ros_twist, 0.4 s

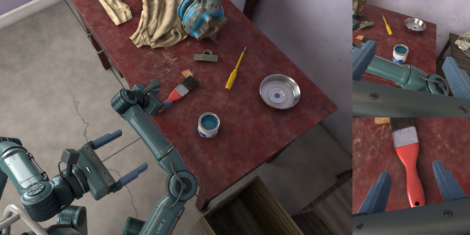R 642 -206 78, 53 -40 -75, -59 -81 1, 60. L 357 -209 344, 73 -61 -32, -64 -77 0, 96. Camera 189 -376 981, 39 11 -91, 20 -98 -3

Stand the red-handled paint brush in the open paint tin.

right_twist: {linear: {x: 0.008, y: 0.000, z: -0.026}, angular: {x: 0.01, y: 0.01, z: 0.00}}
right_gripper: {position: 0.060}
left_twist: {linear: {x: 0.000, y: 0.001, z: 0.000}, angular: {x: 0.00, y: 0.00, z: 0.00}}
left_gripper: {position: 0.096}
